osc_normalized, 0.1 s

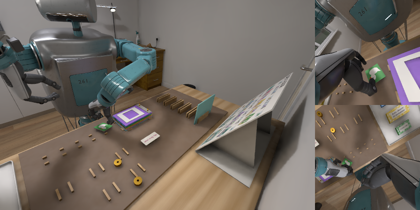R 390 -204 1011, -24 83 -50, 9 -49 -87, 12, tips 15 33 124, 21 61 125, 4 60 126. L 432 -88 847, -1 0 -100, 93 38 -1, 35, tips 15 -13 111, 15 -81 112, 6 -44 74. Base. Camera 932 -276 1230, -59 62 -52, 71 70 4

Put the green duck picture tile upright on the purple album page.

[0.000, 0.000, 0.000, 0.000, 0.000, 0.000, 0.75, 0.000, 0.000, 0.000, 0.000, 0.000, 0.000, 0.000, 0.000, 0.000, 0.000, 0.000, -0.025, 0.000, 0.000, 0.000, 0.28, 0.000, 0.000, 0.000, 0.000, 0.000, 0.000, 0.000, 0.000, 0.000, 0.000, 0.000, 0.000]
